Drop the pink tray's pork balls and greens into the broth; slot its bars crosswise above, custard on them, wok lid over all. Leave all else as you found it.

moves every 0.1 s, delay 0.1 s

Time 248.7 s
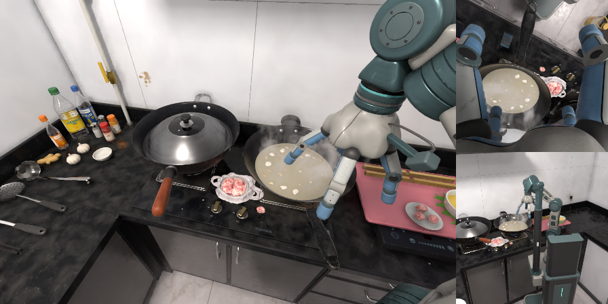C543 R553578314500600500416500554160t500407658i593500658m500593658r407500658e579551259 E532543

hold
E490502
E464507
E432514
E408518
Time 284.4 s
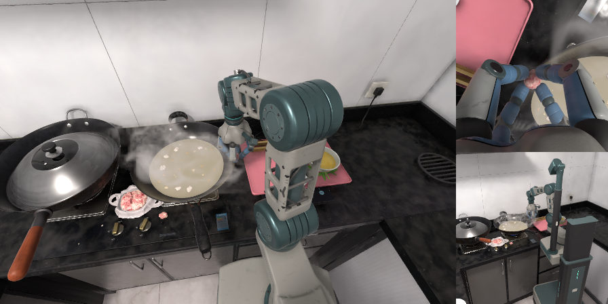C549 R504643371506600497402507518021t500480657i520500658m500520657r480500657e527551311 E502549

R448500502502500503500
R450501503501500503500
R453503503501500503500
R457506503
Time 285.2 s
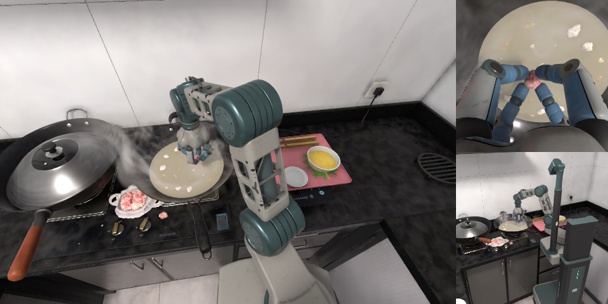C549 R469651373501600500402501518021t500481657i520500657m500520657r480500657e507556319 E502549

R500531500
R501523500
R501511500
R501503500
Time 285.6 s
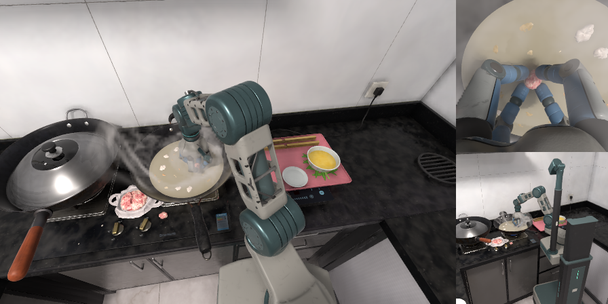C549 R469663373500600500402500518021t500481657i520500657m500520657r480500657e504559323 E502549

hold
hold
Rt500505498i491501496m500491496r509501496
Rt500502499i497500499m500497499r503500499
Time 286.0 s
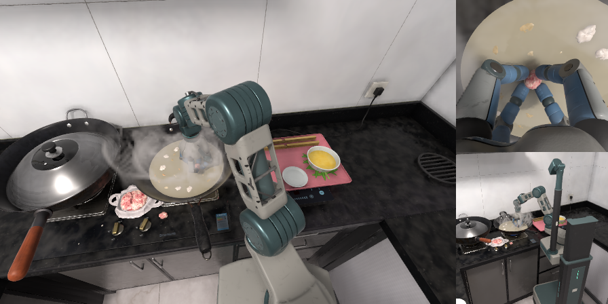C549 R469663373500600500402500518021t500481657i520500657m500520657r480500657e504559324 E502549

Rt500499500i501500500m500501500r499500500
Rt500497500i503500500m500503500r497500500
Rt500495500i505500500m500505500r495500500
Rt500489500i510500500m500510500r490500500
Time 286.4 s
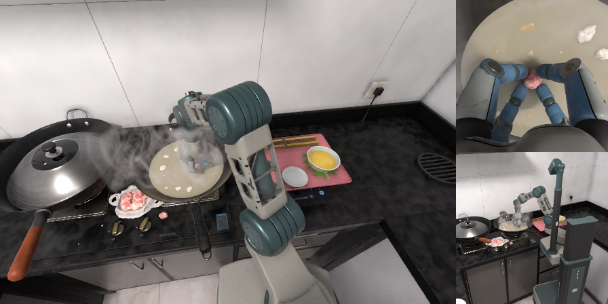C549 R469663373500600500402500518026t500478658i523500658m500523657r478500658e504559324 E502549

Rt500492500i507500500m500507500r492500500
Rt500496500r496500500
Rr499500500
hold
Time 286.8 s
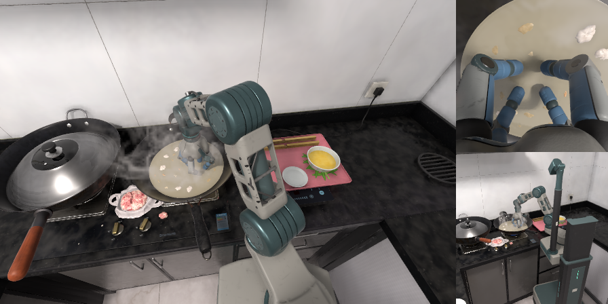C549 R469663373500600500402500518042t500469658i530500658m500530657r470500658e504559324 E502549

R500498500t500495500i506500500m500506500r494500500
R500488500t500483500i518500500m500518500r482500500
R501476501t500495500i505500500m500505500r495500500
R504466501t500489500i511500500m500512500r489500500
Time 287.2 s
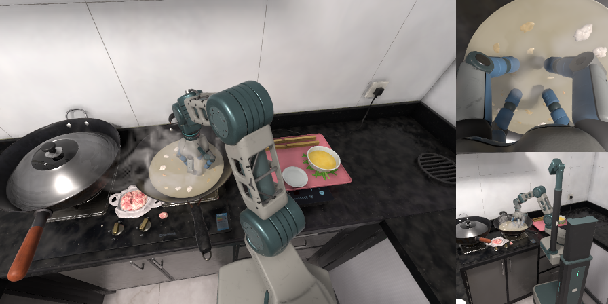C549 R469659373500600500402500518062t500459658i540500658m500540658r460500658e505558323 E502549

R510461502500502500500t500496500i505500500m500505500r495500500
R521468503500504500500t500484500i517500500m500517500r483500500
R533479503500506500500t500476500i525500500m500525500r475500500
R543491504499508500500t500467500i534500500m500533500r466500500
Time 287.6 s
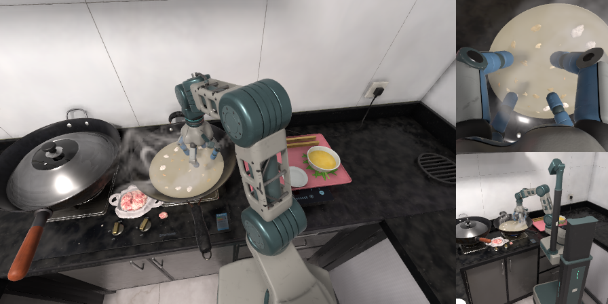C549 R475645374500600501402500522086t500447658i552500658m500552658r448500658e511555318 E502549

R549497505499510500500t500469499i533500499m500533499r467500499
R552500506500510500500t500480499m500522499
R553500507500510499500
R554499505499510499500
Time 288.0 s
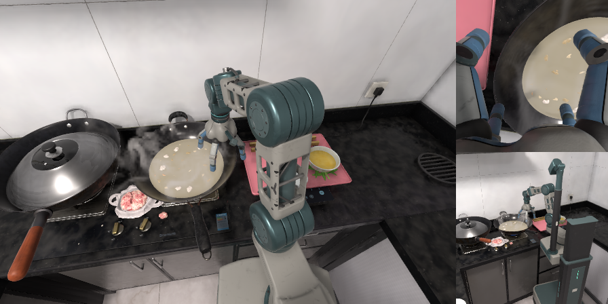C549 R496644376499600501406499535156t500412658i587500658m500587658r413500658e522552315 E502549

R553499504499510500500
R554500504500510500500
R553500504500510499500
R552502505500509499500
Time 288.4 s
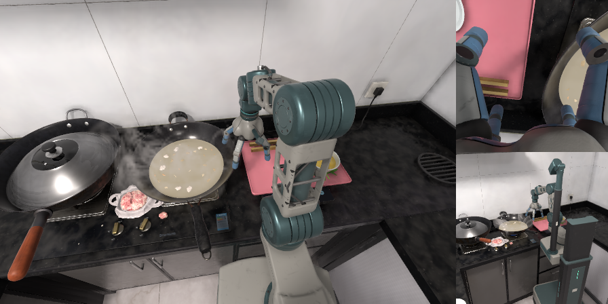C549 R520644378500600500413500549160t500411658i589500658m500589657r411500657e532551313 E502549

R551503505500508500500
R551503505500507500500e516501503
R550504504500505499500
R548505502500503499500
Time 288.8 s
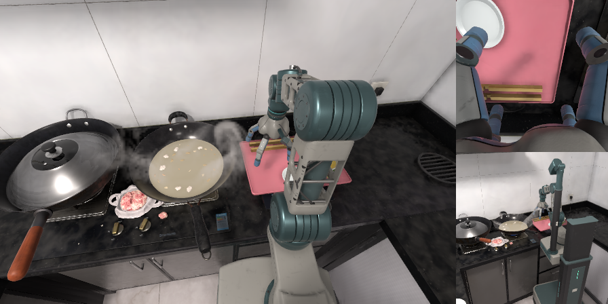C549 R542645380499600500419500558160t500411658i589500658m500589657r411500657e540551314 E502549

R549507501
R549509502500501500500
R548509502
R548508502
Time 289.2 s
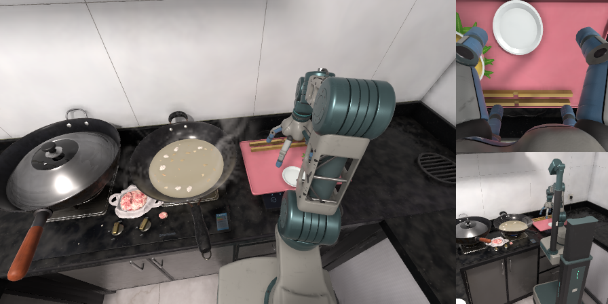C549 R563648381500600500420500560160t500411658i589500658m500589657r411500657e549552316 E502549

R548507502
R548507501
R548507501
R548509500
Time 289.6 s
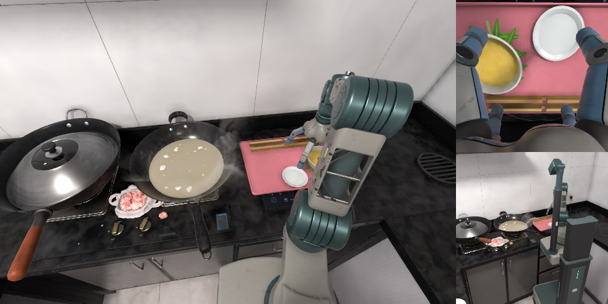C549 R584651381500600500420500560160t500411658i589500658m500589657r411500657e560554320 E502549

R546510500
R537508500
R526505501
R513502501
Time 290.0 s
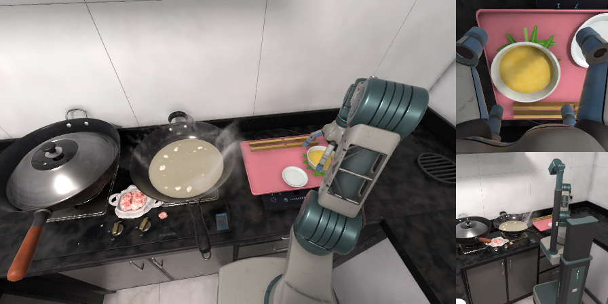C549 R601655381499600499420500560160t500411658i589500658m500589657r411500657e571557324 E502549

hold
hold
hold
hold
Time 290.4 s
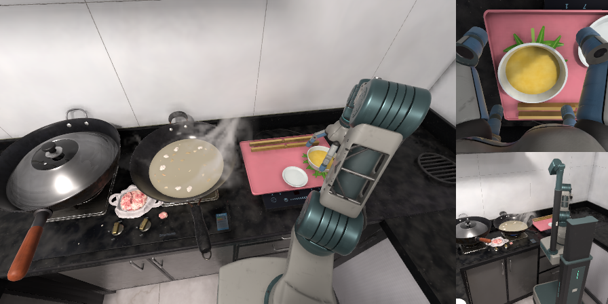C549 R604655381500600500420500560160t500411658i589500658m500589657r411500657e573558324 E502549

hold
hold
R499500500
hold
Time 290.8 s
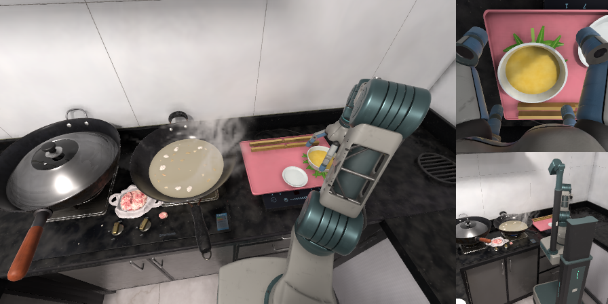C549 R603655381500600500420500560160t500411658i589500658m500589657r411500657e573558324 E502549

hold
hold
R499505504
R499511508t500501500i498500500m500498500r502500500
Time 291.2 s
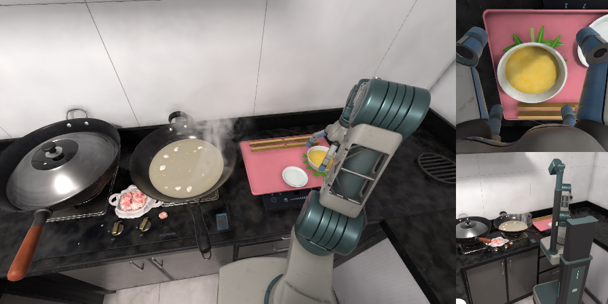C549 R603655382500600500420500560160t500411658i589500658m500589657r411500657e573558324 E502549

R498516512i499500500m500499500r501500500
R498519512t500501500
R499520508t500505501i492500502m500491502r508500502
R500518503t500503500i498500500m500497500r502500500
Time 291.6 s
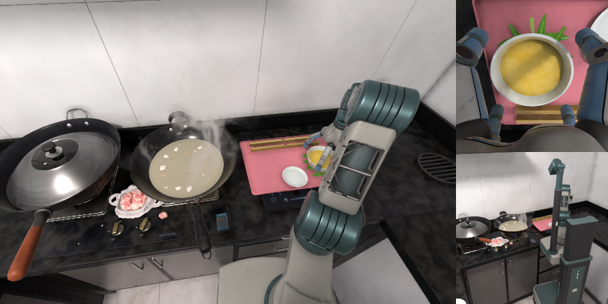C549 R603663386500600499420500560157t500412658i588500658m500588657r412500658e574561330 E502549

R500514500t500506501i490500502m500490502r510500502
R500510500t500499499i502500499m500501499r498500499
R500505500m500503499
hold
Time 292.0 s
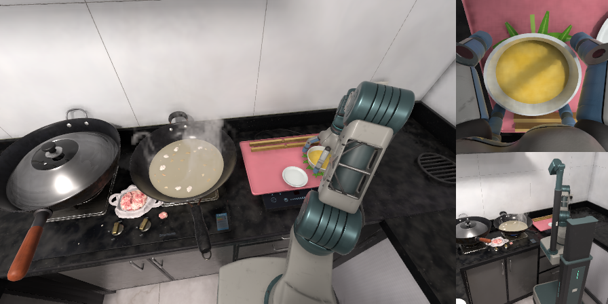C549 R603668387500600500420500560147t500416658i582500659m500582658r418500659e575564332 E502549

hold
R500500500t500506500i495500500m500494500r505500500
Rt500512500i489500500m500488500r511500500
Rt500512500i489500500m500488500r511500500
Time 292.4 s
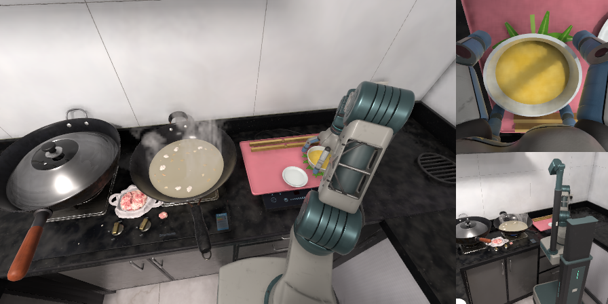C549 R603668386500600500420500560144t500418657i582500658m500581658r418500658e575564332 E502549

Rt500512500i490500500m500489500r511500500
Rt500512500i503500500m500489500r511500500
Rt500504501i495500501m500494501r505500501
Rt500511501i479500501m500481501r517500501
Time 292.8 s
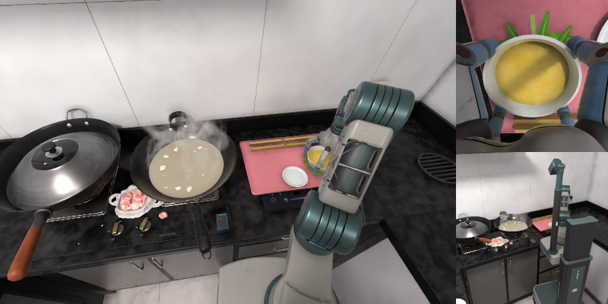C549 R603668386500600500420500560125t500429657i577500658m500573657r427500658e575564332 E502549

Rt500520500i467500499m500467499r531500499
R500498500t500523500i466500499m500464498r535500499
R500490500
R501481499
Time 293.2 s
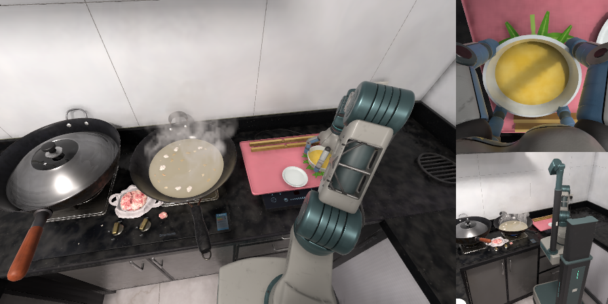C549 R603668386500600500420500560123t500429657i573500658m500571658r428500658e575564332 E502549

R501476499
R500476499
R500485500
R500494500
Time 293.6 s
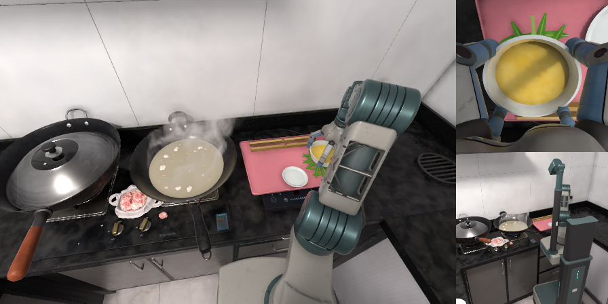C549 R603659386500600500420500560123t500429657i573500658m500571658r428500658e574561329 E502549

hold
hold
R487499499m499465498
R473499498m499465498
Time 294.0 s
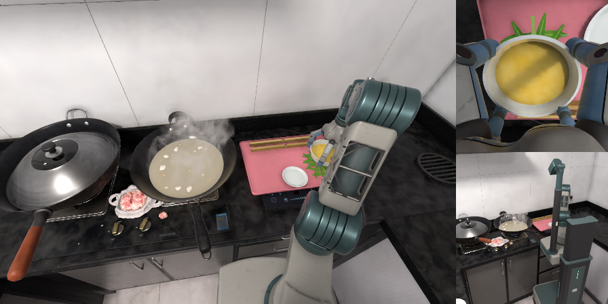C549 R602658386500600500420500560123t500429657i573500658m500571658r428500658e573561329 E502549

R458499497m498465498
R450499496m498465498
R447499497i468501499m498465498
R447500496i468501499m498465498
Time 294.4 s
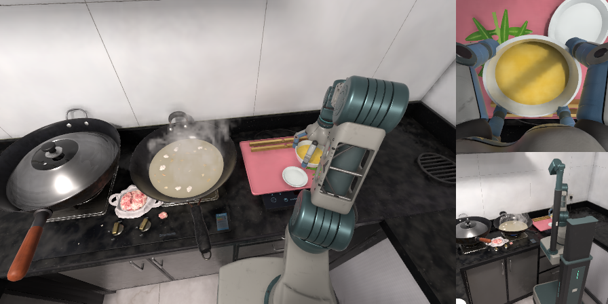C549 R584658385500600500420500560123t500429657i573500658m500571658r428500658e564557326 E502549

R447500496i468501499m498465498
R447499496i468501499m498465498
R446499497i468501499m498465498r534501499
R445499497i468501499m497465498r534501499
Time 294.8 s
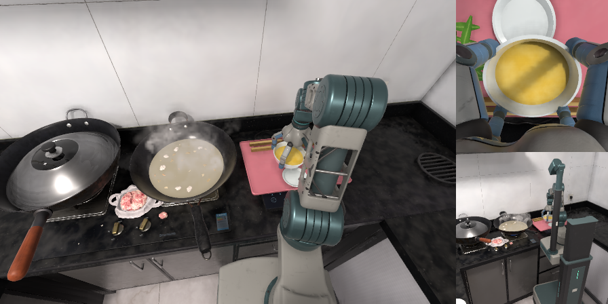C549 R561659384500600500420500560123t500429657i573500658m500571658r428500658e552555324 E502549

R446500496i468501499m497465498r534501499
R451503496i468501499m497465498r534501499
R466510497i468501499m497465498r534501499
R481518498i468501499m497465498r534501499
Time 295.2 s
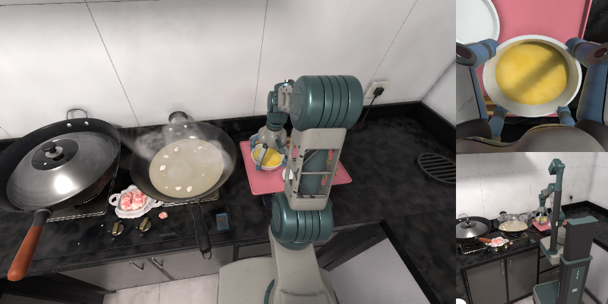C549 R539660383500600500420500560123t500429657i573500658m500571658r428500658e541554323 E502549

R493520499i468501499m497465498r534501498
R498518500i468501499m497465498r534501498
R500512500i468501499m497465498r534501499
R501506500t500517500i476501500m497474499r525501500
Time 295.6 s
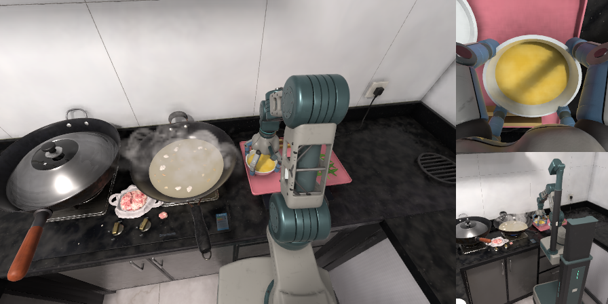C549 R536668382500600500420500560123t500429657i573500658m500571658r428500658e539556327 E502549

R501503500t500506501i492500501m499491501r509500501
Rt500499500i501500500m500501500r499500500
Rt500497500i503500500m500503500r497500500
Rt500495500i504500500m500504500r495500500
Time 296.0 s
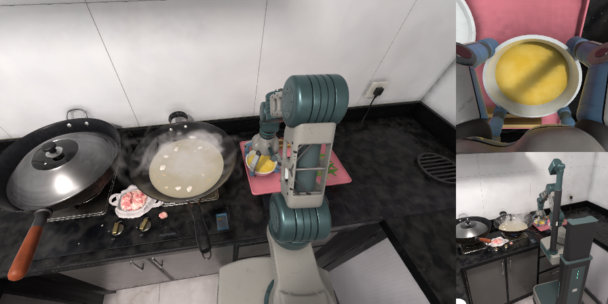C549 R536669383500600500420500560127t500427657i575500658m500573657r426500658e539556328 E502549

Rt500485500i514500500m500513500r486500500
Rt500487500i514500500r489500500
Rt500493500i506500500m500507500r494500500
Ri499500500
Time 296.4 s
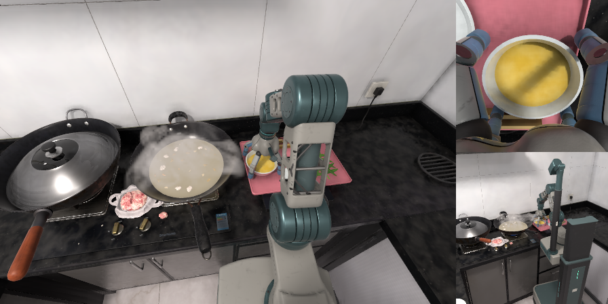C549 R536669382500600500420500560153t500413657i588500658m500585658r414500658e539556329 E502549

Rt500501500
Rt500501500
hold
hold
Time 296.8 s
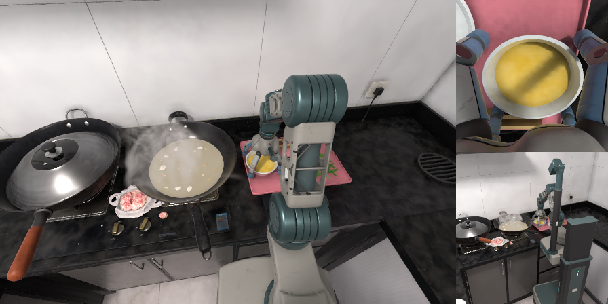C549 R536669382500600500420500560152t500414657i586500658m500586658r414500658e539556329 E502549

R499491500
R499482500
R500473500
R505470500t500505500i497500500m500495500r504500500
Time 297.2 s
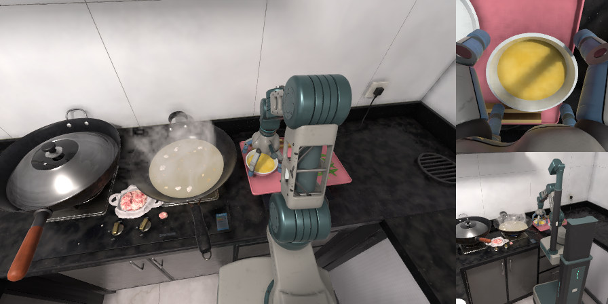C549 R536664382500600500420500560152t500414658i586500658m500586658r414500658e539555326 E502549

R519478501
R535489502t500510500i491500500m500491500r509500500
R546496502t500512500i490500500m500489500r510500500
R549498502t500511500i490500499m500489500r510500499
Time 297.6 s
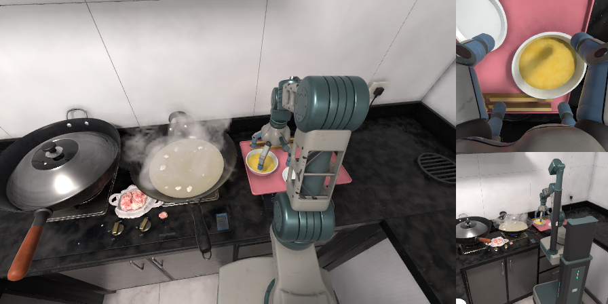C549 R546656383500600500420500560136t500423658i579500658m500578658r421500658e543553321 E502549

R549499502t500511500i490500499m500489500r510500499
R549500503t500512500i490500500m500489500r511500500
R550500503t500512500i488500500m500489500r512500500
R549499503t500512500i488500500m500489500r512500500
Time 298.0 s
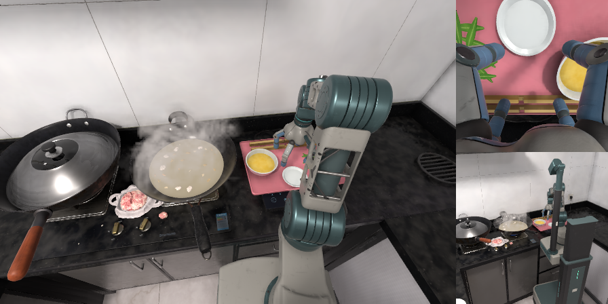C549 R567656384500600500420500560107t500439658i567500658m500565658r434500658e553554322 E502549

R548499504t500512500i489500500m500489500r512500500
R548500504t500512500i488500500m500488500r512500500
R549500503t500512500i488500500m500488500r512500500
R548499502t500513500i488500500m500488500r512500500
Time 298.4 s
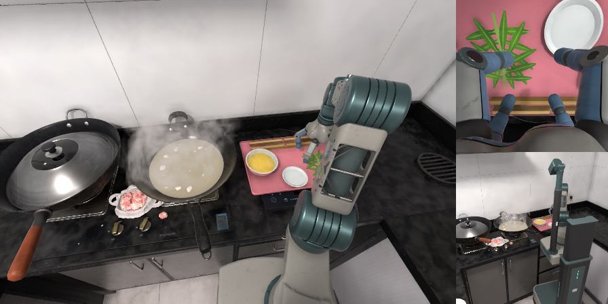C549 R588656385500600500420500560078t500454658i552500658m500551658r449500658e564557325 E502549

R539499501t500513500i488500500m500487500r512500500
R527500501t500513500i487500500m500487500r513500500
R513500501t500506500i487500500m500487500r513500500
R504500500t500506500i487500500m500488500r513500500
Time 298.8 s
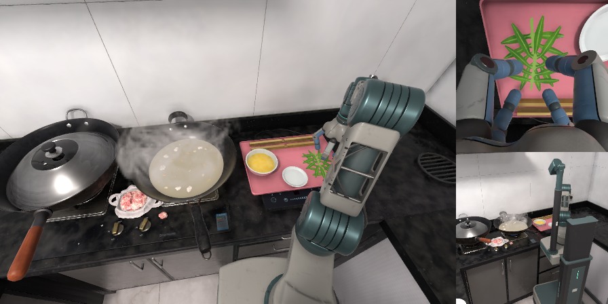C549 R603655385500600500420500560046t500470658i538500658m500536658r464500658e573560327 E502549

Ri494500500m500494500r506500500
Ri494500500m500496500r505500500
R499501501
R497506504500501500500
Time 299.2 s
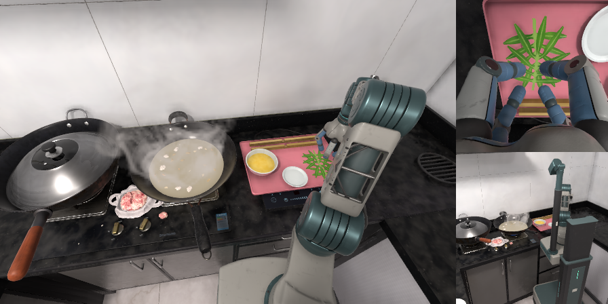C549 R604655385500600500420500560034t500474658i528500658m500527658r473500658e574560327 E502549

R493512507500503500500t500499500i499500500
R490518509500504500500
R488522511500505500500
R487523513500506500500r499500500
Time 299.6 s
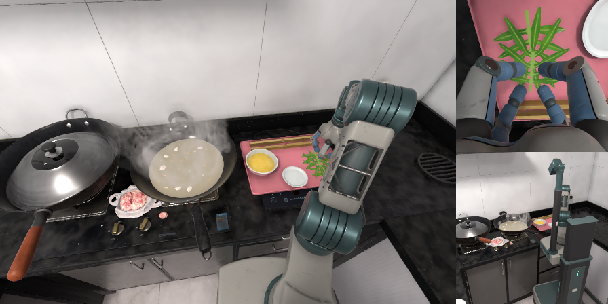C549 R601661389500600500423500564034t500474658i526500658m500526658r474500658e574562330 E502549

R487523513501505500500
R492520508501503500500
R497516502
R502511500500495500500
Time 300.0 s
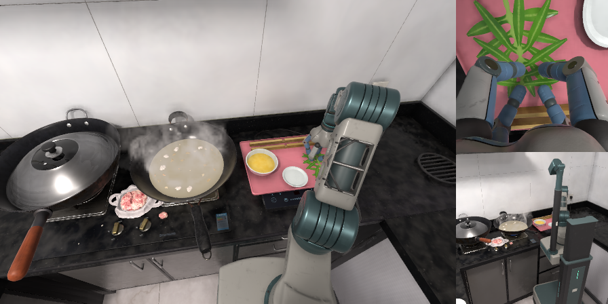C549 R596671393500600500427500568034t500474658i526500658m500526658r473500658e573566337 E502549

R505507500500489500500
R509503501500485500500
R511503501500483500500
R512503501500483499500m500500499
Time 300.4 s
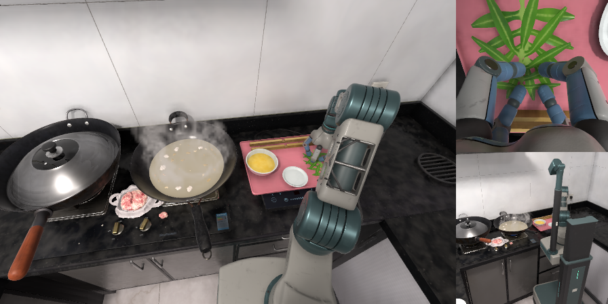C549 R599673393499600500416500555034t500474658i526500658m500527658r474500658e575568338 E502549

R513503500500485499500i500500499
R516503500500490500500m500498499
R517503501500495500500t500499500
R518502502i501500500
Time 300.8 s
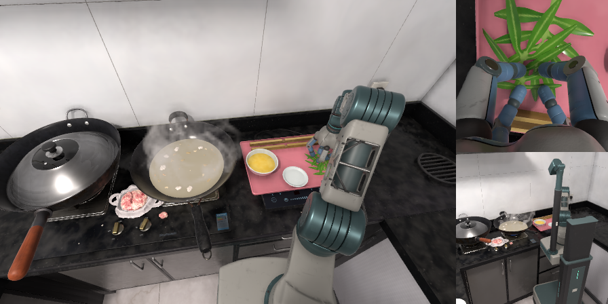C549 R604673394499600500408499538032t500475657i526500657m500526657r475500657e578569338 E502549

R519502502
R519502501
R518502502t500498501
R515498502m500500501r497500501
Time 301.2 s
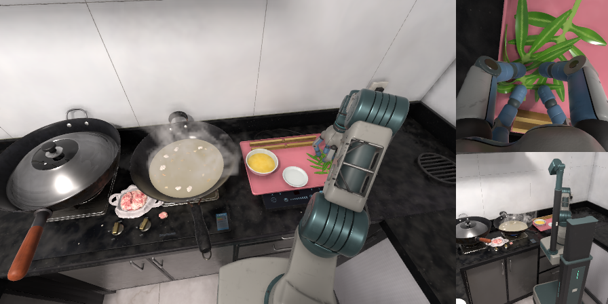C549 R611673395500600500407500538033t500475657i527500657m500526657r475500657e582572339 E502549

R511494501t500492501i505500501m500505501r492500501
R511488499500504500500t500492500m500505500r494500500
R514482497500508500500i505500501m500505500r495500500
R520481495500512500500t500490500i509500500m500509500r492500500
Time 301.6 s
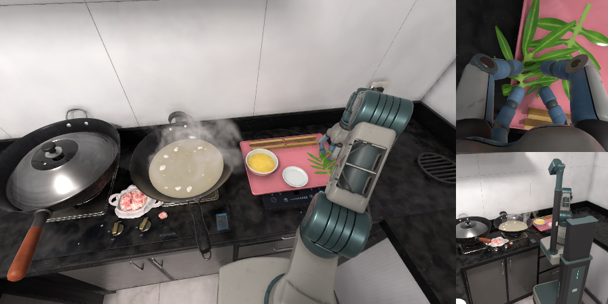C549 R616669395500600500409500541044t500468658i530500658m500530658r469500658e584573338 E502549

R523482495500515500500t500495500i506500500m500506500r494500500
R520485497500513500500t500493500i510500500m500510500r491500500
R514489498500509500500
R506495499500505500500
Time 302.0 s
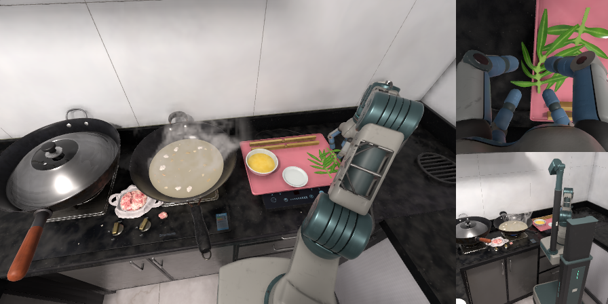C549 R624662393500600500418500558061t500459658i540500658m500540658r460500658e588572336 E502549

R502499500
hold
R500500500
hold
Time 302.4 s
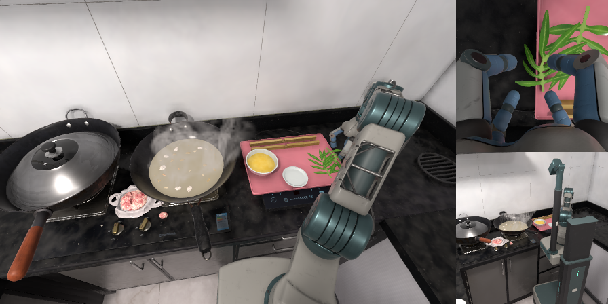C549 R625661393500600500420500560066t500458658i543500658m500543658r458500658e588573335 E502549

hold
hold
hold
hold
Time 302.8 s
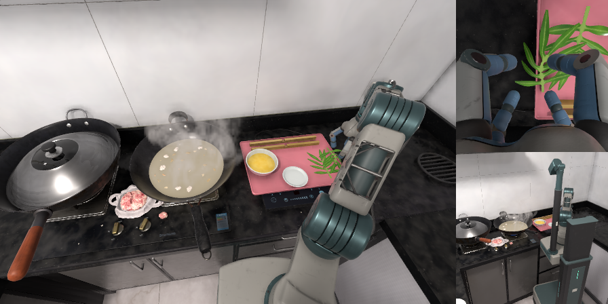C549 R625661393500600500420500560066t500458658i543500658m500543658r458500658e588572335 E502549

hold
hold
hold
hold
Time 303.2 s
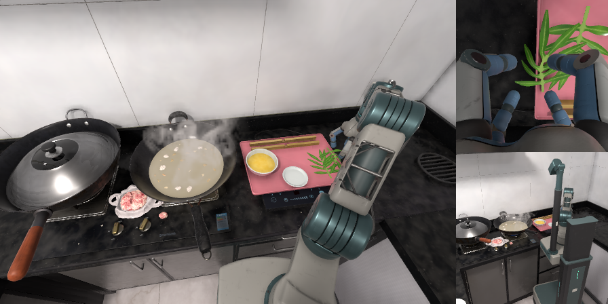C549 R625661393500600500420500560066t500458658i543500658m500543658r458500658e588572335 E502549

Rt500493502i510500502m500506502r489500502
Rt500478504i535500502m500522504r465500502
Rt500463502i556500495m500538502r444500495
Rt500463499i564500481m500542498r435500482
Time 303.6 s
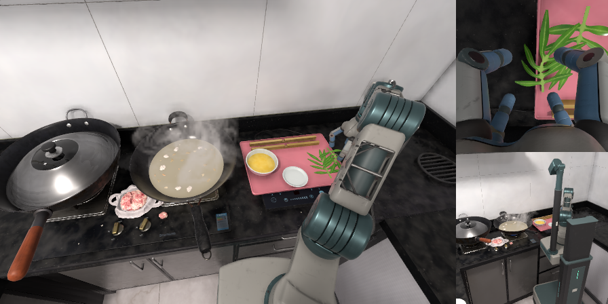C549 R625661393500600500420500560095t500442661i564500661m500556661r436500661e588572335 E502549

Rt500472496i543500482m500531496r456500482
Ri526500485m500516496r476500486
Ri513500491r488500490
Ri508500494r492500494
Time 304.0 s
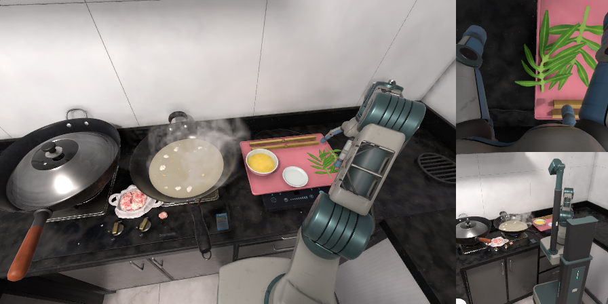C549 R625661393500600500420500560160t500408658i619500642m500592658r382500643e588572335 E502549

Rt500504500m500496500
R502500500502502502500t500511500m500488500
R503500501505504506500t500511500
R506501501508505509500t500510499m500490499
